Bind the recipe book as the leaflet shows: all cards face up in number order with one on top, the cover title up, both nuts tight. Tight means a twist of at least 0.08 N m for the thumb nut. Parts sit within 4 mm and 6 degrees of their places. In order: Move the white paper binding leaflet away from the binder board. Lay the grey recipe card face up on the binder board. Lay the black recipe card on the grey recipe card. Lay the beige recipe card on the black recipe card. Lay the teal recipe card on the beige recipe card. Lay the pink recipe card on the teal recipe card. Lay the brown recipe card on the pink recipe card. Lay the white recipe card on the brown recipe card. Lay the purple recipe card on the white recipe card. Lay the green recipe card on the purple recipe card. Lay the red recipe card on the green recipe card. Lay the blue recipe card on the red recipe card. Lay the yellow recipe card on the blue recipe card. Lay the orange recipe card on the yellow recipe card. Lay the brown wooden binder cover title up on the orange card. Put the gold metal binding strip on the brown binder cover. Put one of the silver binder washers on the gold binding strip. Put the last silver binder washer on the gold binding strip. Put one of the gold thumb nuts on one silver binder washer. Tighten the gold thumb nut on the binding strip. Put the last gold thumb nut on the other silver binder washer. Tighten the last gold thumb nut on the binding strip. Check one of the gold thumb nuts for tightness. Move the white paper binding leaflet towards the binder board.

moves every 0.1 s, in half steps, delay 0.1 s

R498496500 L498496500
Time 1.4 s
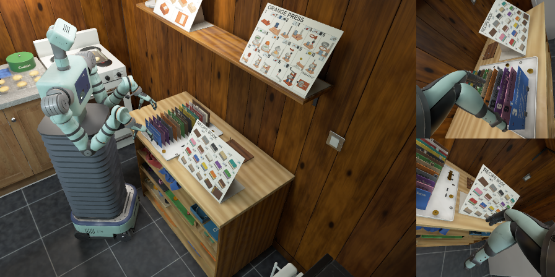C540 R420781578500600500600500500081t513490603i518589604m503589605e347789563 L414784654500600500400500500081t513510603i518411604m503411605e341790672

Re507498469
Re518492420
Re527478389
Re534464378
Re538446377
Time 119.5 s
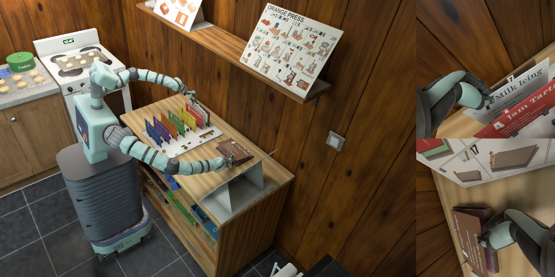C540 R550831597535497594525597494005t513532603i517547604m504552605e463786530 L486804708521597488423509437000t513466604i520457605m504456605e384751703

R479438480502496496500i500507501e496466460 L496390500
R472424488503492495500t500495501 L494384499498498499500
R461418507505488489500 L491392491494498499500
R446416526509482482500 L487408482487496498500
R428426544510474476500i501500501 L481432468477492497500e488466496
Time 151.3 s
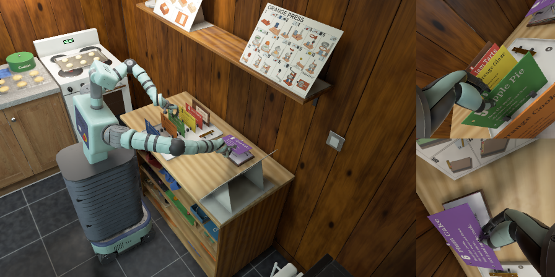C540 R547821606545524586488597479000t510536603i517545605m502545605e470759538 L454813675505600508421509439010t513472605i518449605m504449605e382735700

hold
hold
hold
Rt505520491i498490496
hold
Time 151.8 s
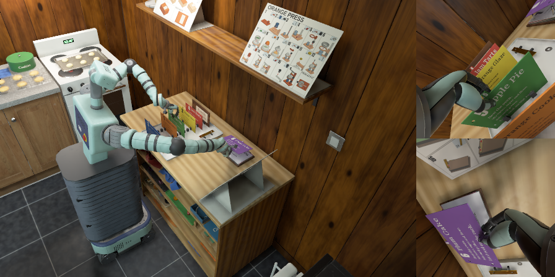C540 R547821606545525586486597479000t511536603i519544605m503545605e470759539 L454813675505600508421509439010t513472605i518449605m504449605e382735700

hold
R496500498503500495500i499487494
R496506498505502491500
R496512500507502490500
R496516500508502488500e497534489
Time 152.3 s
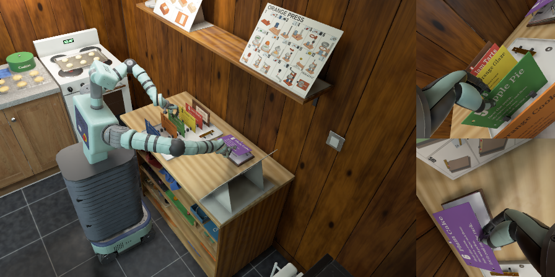C540 R547822606547521586490598482000t511536604i515545605m503545605e470760538 L454813675505600508421509439010t513472605i518449605m504449605e382735700

R496516498e498532495
R496516498502500496500e500524504
R496512500
R495506502
R496502500
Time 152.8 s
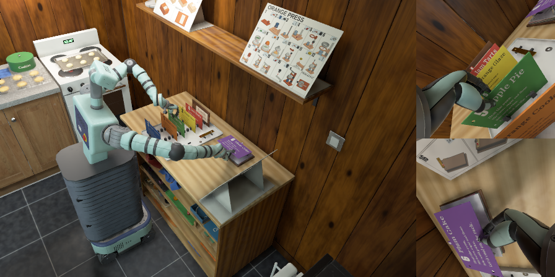C540 R547827606548516586494599485000t511536604i515545605m503545605e469766536 L454813675505600508421509439010t513472605i518449605m504449605e382735700

Ri502486494
R497496501
hold
Ri496490496m501492496
hold
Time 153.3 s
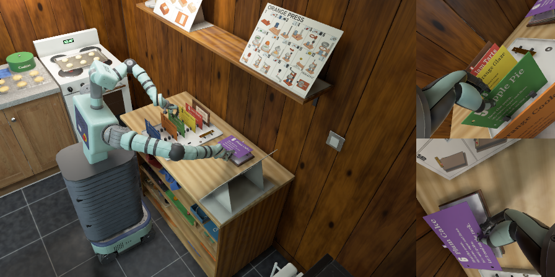C540 R547828606548516586494599485000t513535604i523543605m503545605e469766537 L454813675505600508421509439010t513472605i518449605m504449605e382735700

hold
R496490500t503518492
R496484500t503516493m501493497
R496478500501500498500t503514494i498489495
R497476501501498494500i498490495m501494497
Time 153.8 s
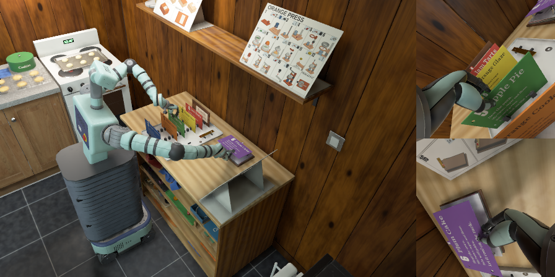C540 R547826606548516586494599485000t513536604i519546606m502545605e469765536 L454813675505600508421509439010t513472605i518449605m504449605e382735700

R497478501499498488500t502513494i498490496
R497480501499498484500i499491496
R497482501500498482500m501495497
R496484500502498483500t502513495
R495486502500498487500
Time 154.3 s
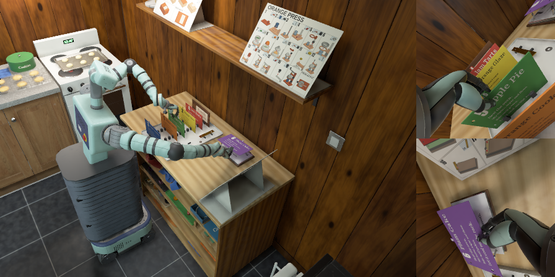C540 R547822606548510587507599485000t513535604i518545605m503544604e469763534 L454813675505600508421509439010t513472605i518449605m504449605e382735700

R496490500500500491500
hold
R497494501501500498500
hold
hold
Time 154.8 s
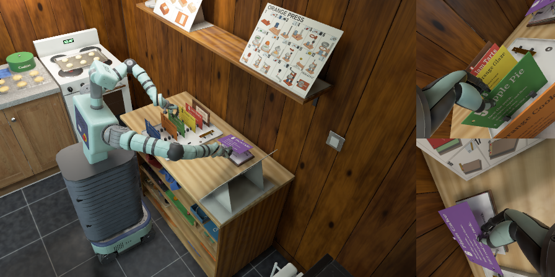C540 R547821606548507587513598485000t513535604i518545605m503544604e468762533 L454813675505600508421509439010t513472605i518449605m504449605e382735700

hold
hold
hold
R495502502502502496500
R492506503505504496500
R492508503505506494500
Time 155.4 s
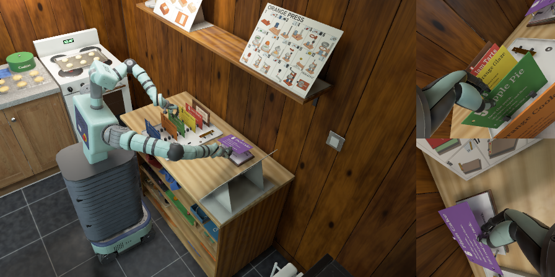C540 R547821606549506587513598486000t513535604i518545605m503544604e468762533 L454813675505600508421509439010t513472605i518449605m504449605e382735700

R493506501505506494500
R495502502
R496498500501502498500
hold
hold
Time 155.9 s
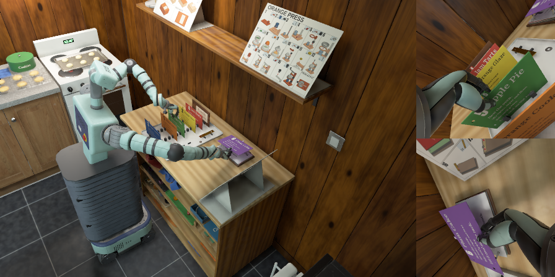C540 R547823606552501585517598489000t514535604i518545605m503544604e468763533 L454813675505600508421509439010t513472605i518449605m504449605e382735700

hold
R500498500501498498500
R503502499503498499500
R504506497503498499500
R502510496503498499500
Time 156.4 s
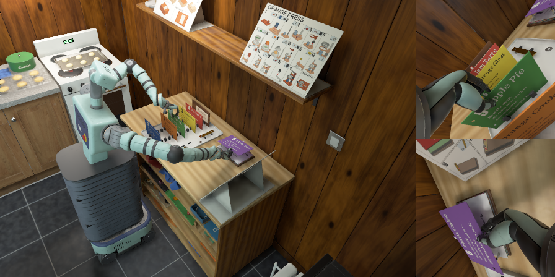C540 R548824606551500586517598490000t514535604i518545605m503544604e468766532 L454813675505600508421509439010t513472605i518449605m504449605e382735700

R499512497
R496512498
R496510500501500498500
R495504502
R496500500
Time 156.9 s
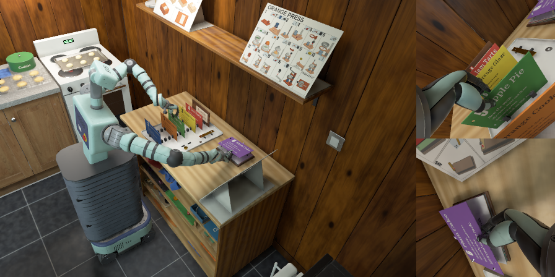C540 R548828605551498586517598492000t514535604i518545605m503544604e467772532 L454813675505600508421509439010t513472605i518449605m504449605e382735700

hold
hold
hold
hold
R497502501501500498500t502515493m501496498
R497510501502500496500
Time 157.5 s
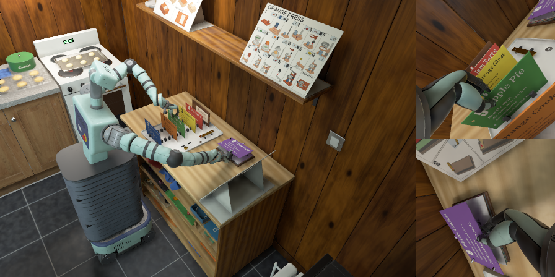C540 R548829605551498586518598492000t514535604i518545605m503544604e467773532 L454813675505600508421509439010t513472605i518449605m504449605e382735700

R497516501502500496500
R497514501504500497500t501512496i499493498m501497499 Lt500497500i500502500m499503500
R496508498t500504499i499498499m500499500 Lt500495500i500504500m499505500
Rt499500500i500501500m499503501 Lt500495500m500505500
Rt499500500m499504501 Lt500495500i500504500m500506500
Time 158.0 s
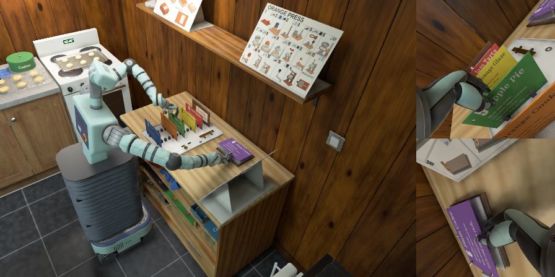C540 R548832605551495586520598494000t514533604i518545605m504541604e466779532 L454813675505600508421509439006t513470605i518451605m503451606e383735700

Rt499499500i501502500m499505501 Lt500495500i500504500m500506500
Rt500499499i500503500m500507501 Lt500497500i500504501m500501500
Rt500499499i500503500m500508501 Lt500498499m500502499
Rm499509502 Lt501491497i499503498m501503498
Rm499511503 Lt501486494i499507496m501506497
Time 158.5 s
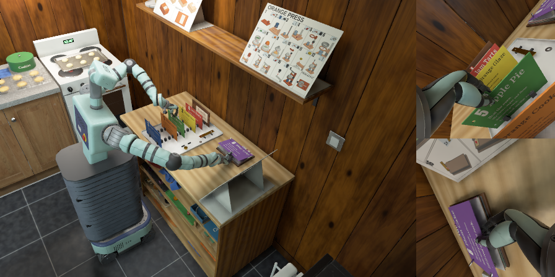C540 R548832605551495586520598494002t514531604i518549605m503541602e466779532 L454813675505600508421509440000t513467605i518455606m503455606e383735700

Rm499512504 Lt502482492i499509494m501507496
R496500500m499513504 Li499509496
R489500490m499514505 L500490500i499510496
R485500481m499513505 L500480500
R486496479m499510504 L497464501t501484494m500508497
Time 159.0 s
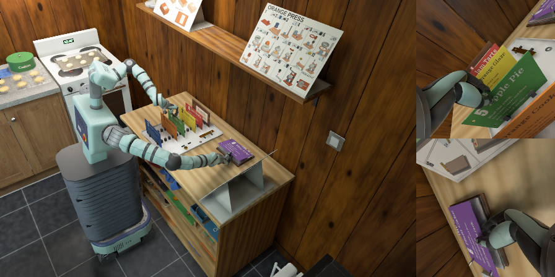C540 R547832604551495586520598494005t514531604i519550605m503548603e466778530 L454812675505600508421509440000t513464604i518455605m504455606e383735700

R486484484t499496500i500503500m500501499 L494446499
R484464483t499494501i500505500 L494422499
R480442483m501498498 L496404500
R471424492501494494500i499503500m501499500 L497390501
R462412503504488488500 L497384501
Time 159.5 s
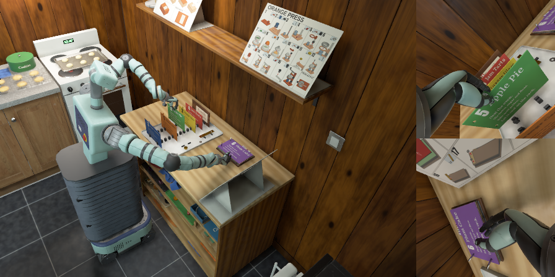C540 R544826599551495586520598494016t513526605i519554605m503555605e464770523 L454796675505600508421509440000t513465605i519455605m504456606e377725700

R447412520506478480500t500499500 L500390500496498500500
R432418537507468472500 L505404496487494498500
R419426553508460466500 L511430492477492497500
R410432562510456463500 L518452491468488497500
R407434563512454459500 L523472489460486495500
